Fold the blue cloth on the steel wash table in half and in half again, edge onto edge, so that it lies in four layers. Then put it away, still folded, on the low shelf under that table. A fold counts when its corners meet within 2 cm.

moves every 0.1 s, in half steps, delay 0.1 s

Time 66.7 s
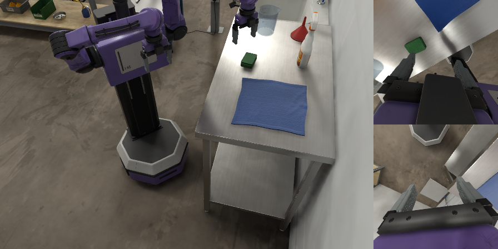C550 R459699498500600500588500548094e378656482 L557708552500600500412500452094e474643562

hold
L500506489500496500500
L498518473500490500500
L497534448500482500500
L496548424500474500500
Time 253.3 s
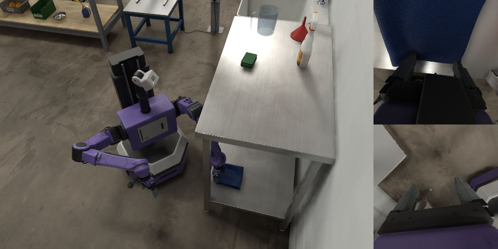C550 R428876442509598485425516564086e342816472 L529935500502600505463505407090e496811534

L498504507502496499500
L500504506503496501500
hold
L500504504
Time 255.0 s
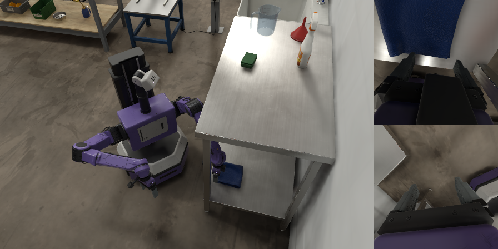C550 R428876442508598485425516564086e342816472 L527926496501600502467503406094e494807537

hold
hold
L498496501500510500500
L498490501500522500500
L497482499500536500500
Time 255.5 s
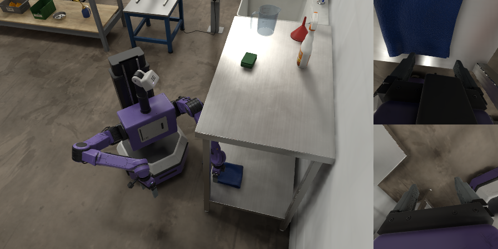C550 R428876442508598485425516564086e342816472 L527926495501600502464503407094e494807537

L497478499501544502500
L497476499501550502500
L498476501501552502500
L497476499498554501500
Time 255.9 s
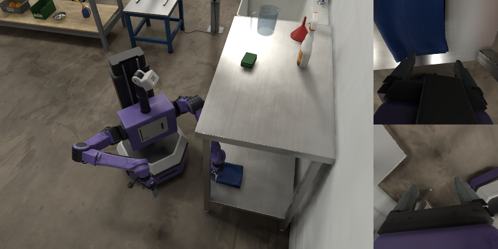C550 R428876442508598485425516564086e342816472 L527923495501600502443502418094e495805540

L497476499498552501500
L497476499500552500500
L496476500501552502500
L496476501501552502500
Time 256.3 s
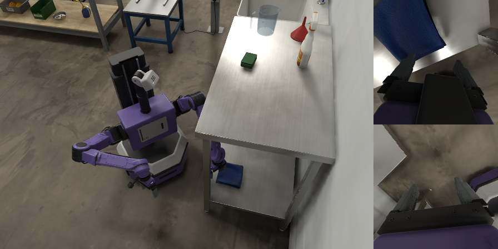C550 R428876442508598485425516564086e342816472 L526918495501600501416502446094e498802545

L497476499501552502500
L498476501500552500500
L497476499500552500500
L496476500498554501500
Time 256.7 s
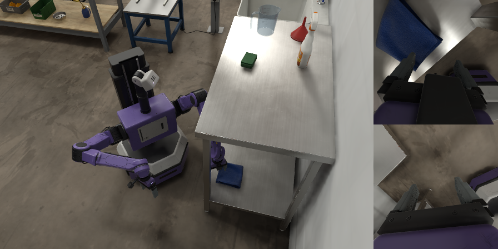C550 R428876442508598485425516564086e342816472 L526913495501600501403501477094e501800549

L497476499499554503500
L497476499501552502500
L498476501500548500500
L497482499500540500500
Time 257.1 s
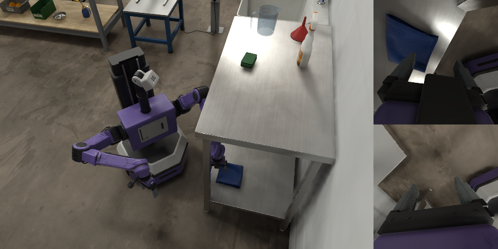C550 R428876442508598485425516564086e342816472 L525909495500600500401500511094e505798554

L498486501500530500500
L498492501500516500500
hold
hold
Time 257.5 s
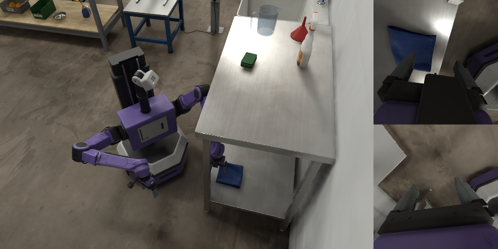C550 R428876442508598485425516564086e342816472 L525906495500600500404500528094e507798557

hold
L494496513
L487490527
L477480546
L471474558
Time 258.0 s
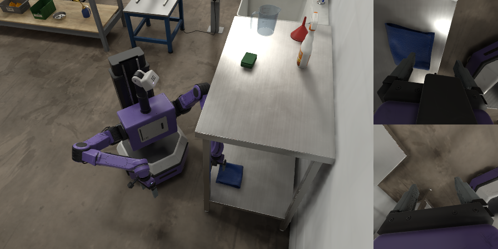C550 R428876442508598485425516564086e342816472 L523905498500600500404500528094e506797559

L467472564
L469474564
L474480553
L481486540
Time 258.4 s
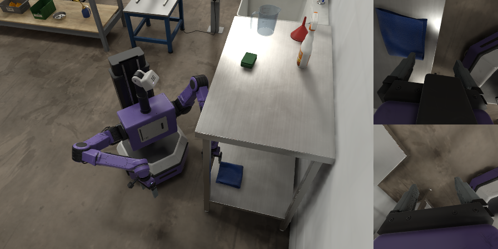C550 R428876442508598485425516564086e342816472 L517900509501600500404501528094e502790569

L489492521
hold
hold
hold
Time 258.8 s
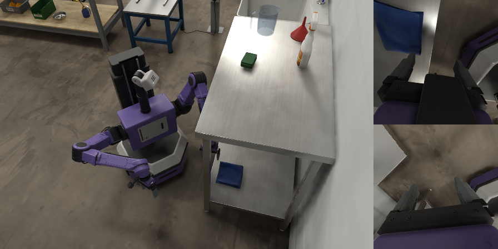C550 R428876442508598485425516564086e342816472 L515899513501600500404501528094e500788574

hold
hold
hold
hold
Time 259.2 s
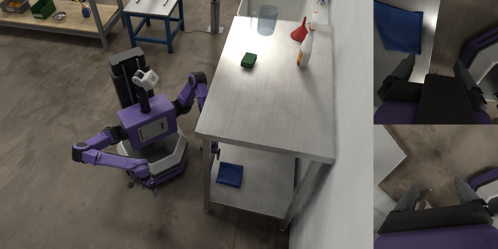C550 R428876442508598485425516564086e342816472 L515899513500600500404500528094e500788574

hold
hold
hold
hold
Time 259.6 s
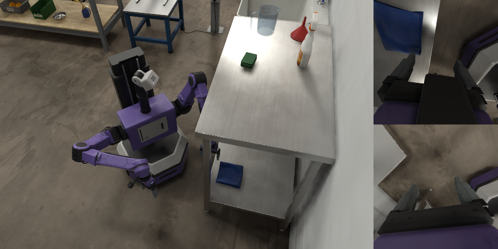C550 R428876442508598485425516564086e342816472 L515899513500600500404500528094e500788574

done
